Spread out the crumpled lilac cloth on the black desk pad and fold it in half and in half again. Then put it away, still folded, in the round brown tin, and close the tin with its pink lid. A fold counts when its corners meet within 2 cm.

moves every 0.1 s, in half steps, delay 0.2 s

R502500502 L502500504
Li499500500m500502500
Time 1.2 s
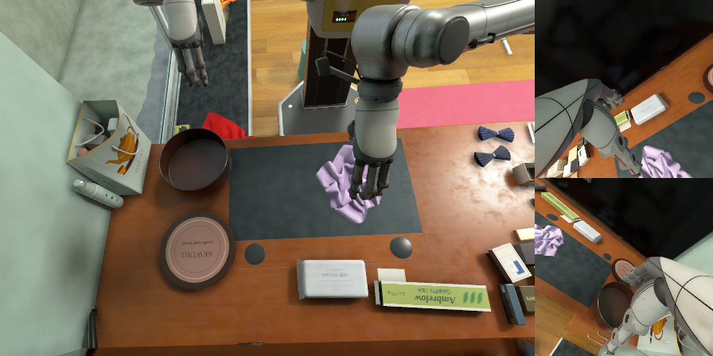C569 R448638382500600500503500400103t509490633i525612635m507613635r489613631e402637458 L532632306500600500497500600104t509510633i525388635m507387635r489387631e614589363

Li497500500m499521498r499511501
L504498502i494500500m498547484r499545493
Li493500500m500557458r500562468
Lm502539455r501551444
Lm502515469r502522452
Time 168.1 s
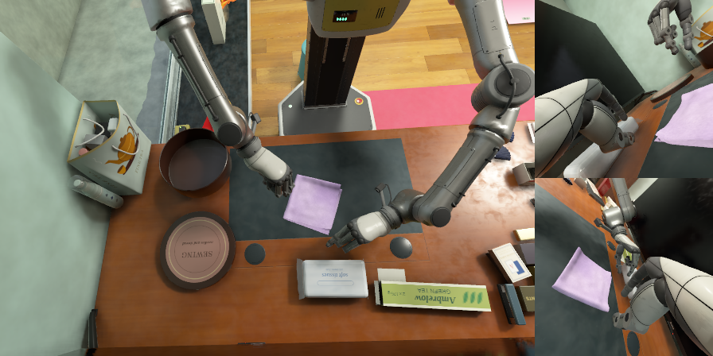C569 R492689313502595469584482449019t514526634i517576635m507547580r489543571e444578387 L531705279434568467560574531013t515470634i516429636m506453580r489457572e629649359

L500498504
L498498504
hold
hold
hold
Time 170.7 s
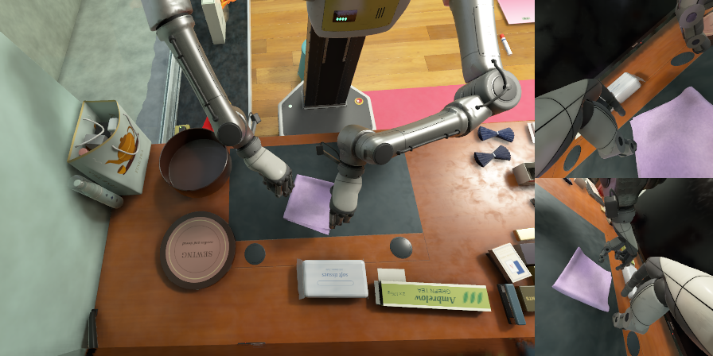C569 R492689313502595469584482449019t514526634i517576635m507547580r489543571e444578387 L531705298496598482516518597031t513482634i516417636m506453580r489457572e622655359

L502520508504500500500
L504514510506500500500
L506506514510500498500
L508502516510500498500
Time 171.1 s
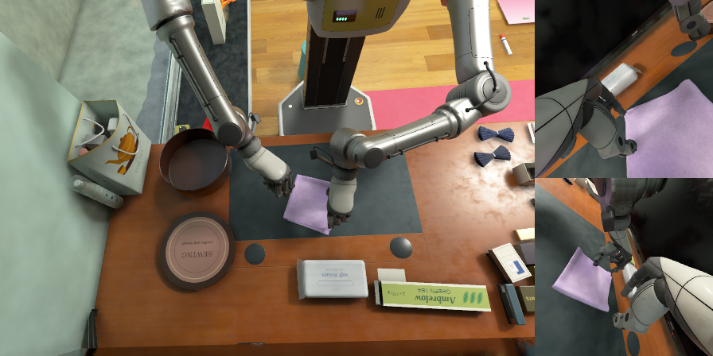C569 R492689313502595469584482449019t514526634i517576635m507547580r489543571e444578387 L531711300499599487511513599031t513482634i516417636m506453580r489457572e619657360

L508502516508500500500
L508504518508500500500
L506500518508500498500
L506492514506500498500e492502500
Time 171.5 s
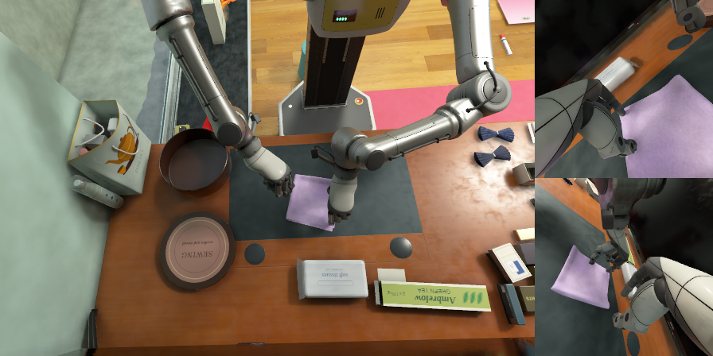C569 R492689313502595469584482449019t514526634i517576635m507547580r489543571e444578387 L532712303500600493511507599031t513482634i516417636m506453580r489457572e620657360

L504482510504500500500t500501499
L506472506502504502500
L510466504500510500500
L518474508498520500500
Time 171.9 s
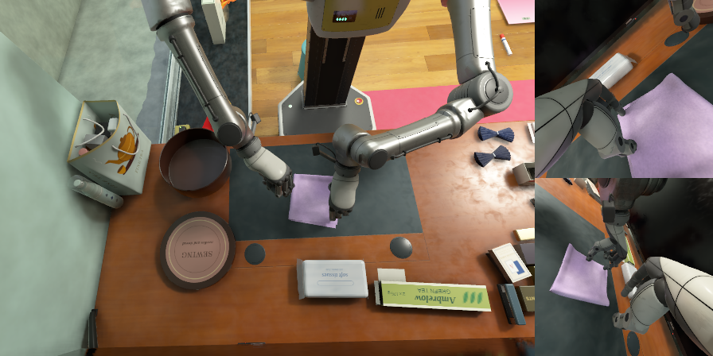C569 R492689313502595469584482449019t514526634i517576635m507547580r489543571e445578387 L533710306500600498511502599031t513482634i516417636m506453580r489457572e621657360

L524482510498528502500t500500501
L530488510498534502500
L532490508498536502500
L530490508498536502500e548506512
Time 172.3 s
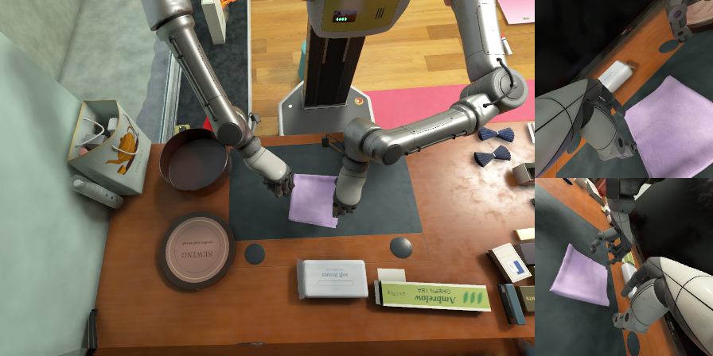C569 R492689313502595469584482449019t514526634i517576635m507547580r489543571e445578387 L537704307499600496528504596032t513483634i516417636m506453580r489457572e631653360

L530488510496536504500
L530488510496536504500
L530490510498536502500
L524492506500528502500
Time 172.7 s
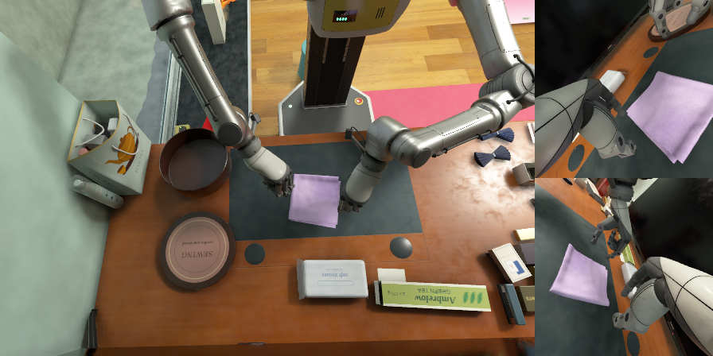C569 R492689313502595469584482449019t514526634i517576635m507547580r489543571e444578387 L542702309497600494550506586032t513482634i516417636m506453580r489457572e640654362

L518496504500520502500
L510498504
hold
hold
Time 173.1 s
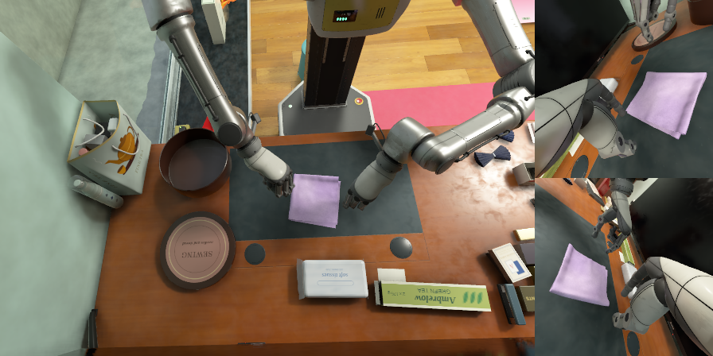C569 R492689313502595469584482449019t514526634i517576635m507547580r489543571e444578387 L547701310495600494568508573032t513482634i516417636m506453580r489457572e649653364

hold
R502500502500506500500 L508496506
R504500502502512500500 L514492510
R504498504504518498500 L524488516500498500500
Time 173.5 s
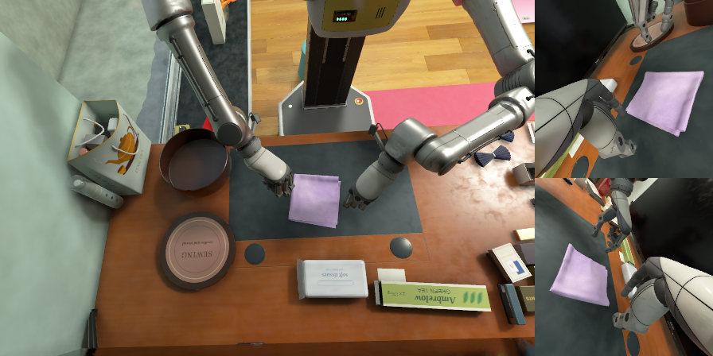C569 R492689313501595469583482447019t514526634i517576635m507547580r489543571e444578387 L548700310495600494568508573032t513482634i516417636m506453580r489457572e649653365

R504496504504526496500 L532486522502496500500
R504498504506532494500 L538482526502496498500
R504498504506534494500 L540480528502496498500
R504500504506536496500 L542478530502496498500
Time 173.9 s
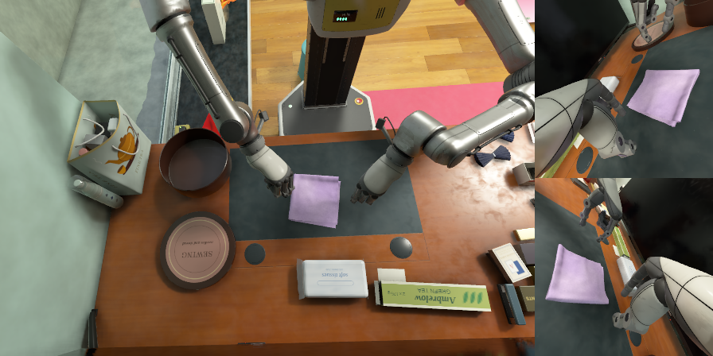C569 R493689314499596472573482434019t514526634i517576635m507547580r489543571e442580388 L553698314495600494567508574032t513482634i516417636m506453580r489457572e654652366

R504500502508536496500 L544478530504494498500
R506498502508534494500 L544480528504494498500
R506498504506534494500 L544480528502496498500e526492514
R506500504506536496500 L544480530502496498500
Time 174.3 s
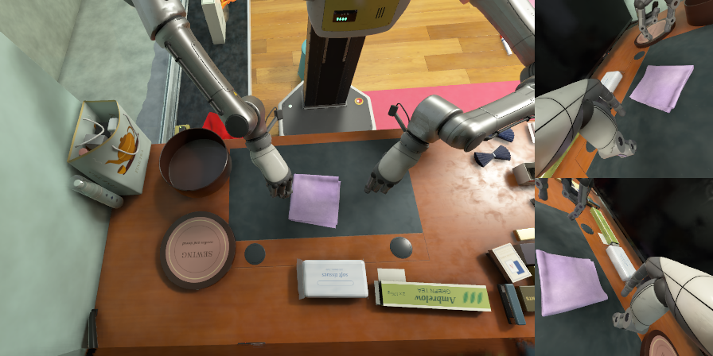C569 R493689314496598479552485416019t514526634i517576635m507547580r489543571e435586390 L562693320497600496564506577032t513482634i516417636m506453580r489457572e662648369

R506500504506536496500 L542480530504496498500
R506498502506536494500 L544478528504496498500
R504498502508534494500 L544478528502494498500
R504500504508534496500 L542480530502494498500
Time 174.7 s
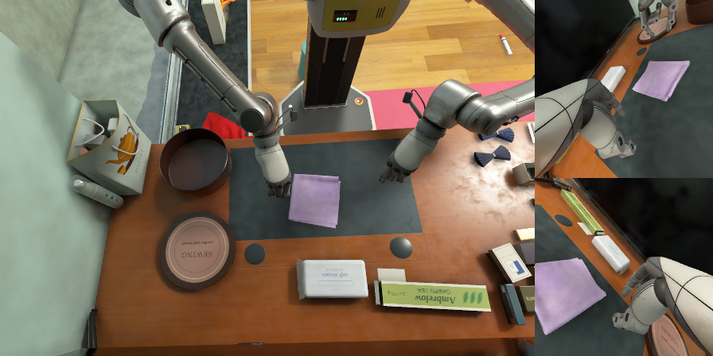C569 R494689315495599486527487404019t514526634i517576635m507547580r489543571e434590389 L571689326498600497561504579032t513482634i516417636m506453580r489457572e671646374

R504500504506536496500e520498482 L542480530504496498500
R504500504506536496500 L544480528504496498500
R504498502508534496500 L544480528502496498500
R504500502508534496500 L540480528502496498500
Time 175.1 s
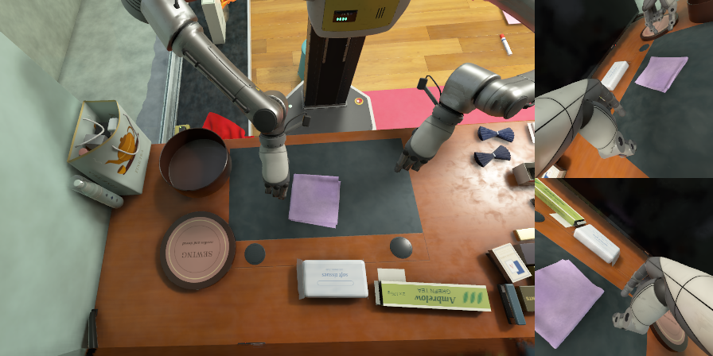C569 R494689315497600492499492400019t514526634i517576635m507547580r489543571e437590385 L581684332499600498558502581032t513482634i516417636m506453580r489457572e679641379

R506500502506536496500 L538482526502496500500
R508502502506536498500 L530486522502496500500
R508506502504536498500 L522490516
R510510500502536500500 L514494508
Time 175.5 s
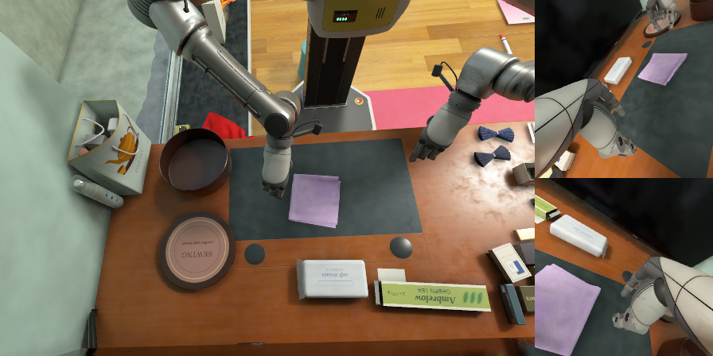C569 R495689316500600498472498404019t514526634i517576635m507547580r489543571e442590381 L589680337500600499555501583032t513482634i516417636m506453580r489457572e686637386

R512512500500536500500 L506498504502500500500
R514514500500536500500
R514514500500536502500e540510468
R514514500500536502500e542510470
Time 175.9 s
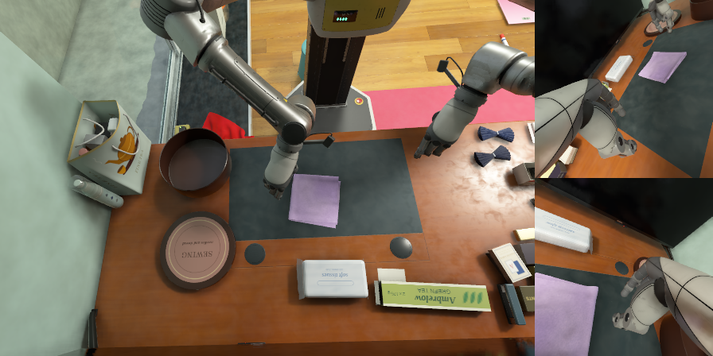C569 R497692315501600500447500415019t514526634i517576635m507547580r489543571e448592375 L591679339500600500555500584032t513482634i516417636m506453580r489457572e688636388

R516512500500536500500
R514512500500538500500 L502500502
R514512500500536502500
R514514502500536502500
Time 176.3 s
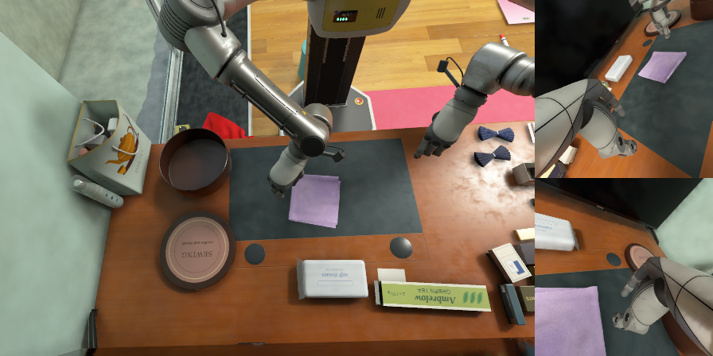C569 R500695315501600500423500436019t514526634i517576635m507547580r489543571e459595367 L591679339500600500555500584032t513482634i516417636m506453580r489457572e688635388

R514514502500536500500
R514514500500536500500
R512514500500536500500
R514514500500536500500
